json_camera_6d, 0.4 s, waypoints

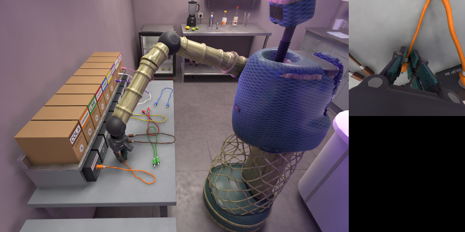R -278 212 977, -9 73 68, -74 40 -53, 15. Base. Camera 1637, 1 -79 -61
{"arm": {"position": [-0.278, 0.212, 0.977], "rotation": [0.662, 0.552, -0.507, -0.744, 0.403, -0.533], "gripper": 0.015}, "base": [0.000, 0.000, 0.000]}

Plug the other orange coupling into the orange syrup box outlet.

{"arm": {"position": [-0.252, 0.131, 0.934], "rotation": [0.877, 0.384, -0.289, -0.467, 0.535, -0.704], "gripper": 0.000}, "base": [0.000, 0.000, 0.000]}
